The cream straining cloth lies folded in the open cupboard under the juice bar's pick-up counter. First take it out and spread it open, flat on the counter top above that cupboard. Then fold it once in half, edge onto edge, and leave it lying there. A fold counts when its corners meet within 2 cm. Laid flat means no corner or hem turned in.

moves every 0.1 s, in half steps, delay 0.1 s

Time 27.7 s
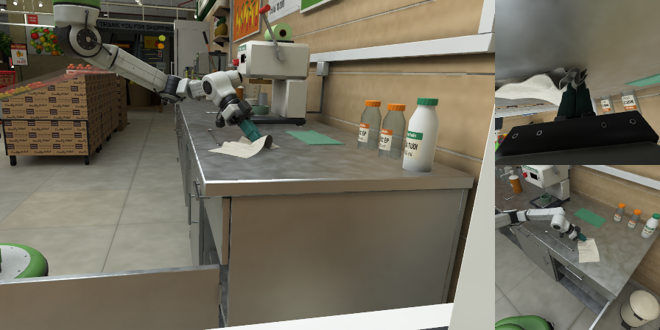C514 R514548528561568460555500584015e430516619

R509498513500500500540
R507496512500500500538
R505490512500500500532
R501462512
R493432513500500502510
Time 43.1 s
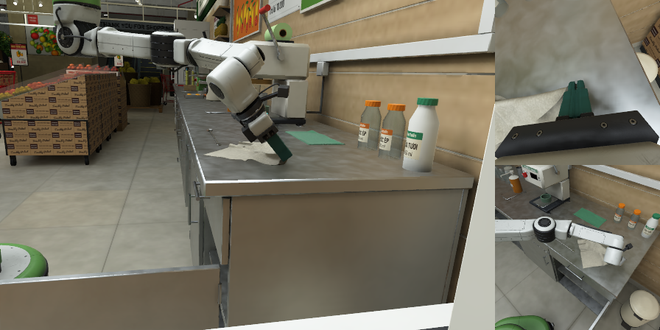C514 R529547466563576517511514402003e446483522

R498496498
R493492484
R486484469500500500512
R471466462
R457450467498500502508
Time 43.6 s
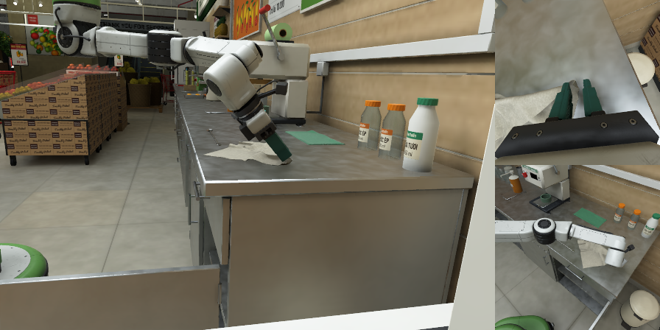C514 R526544461563576517511514402026e444482518

R457444491497498508500
R463448521493492517500
R474456550490490525500
R479462568488488529500
R486466577486486531500
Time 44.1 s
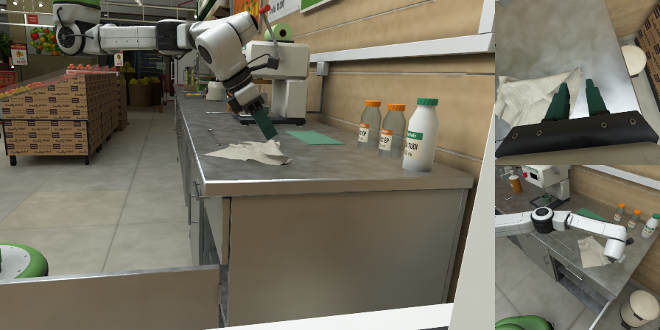C514 R518531468550585515515509401031e451474532

R486468577486486533500e524480578
R486468577486486533500
R484466575486486533500
R484466575486488533500
R486466575486488533500
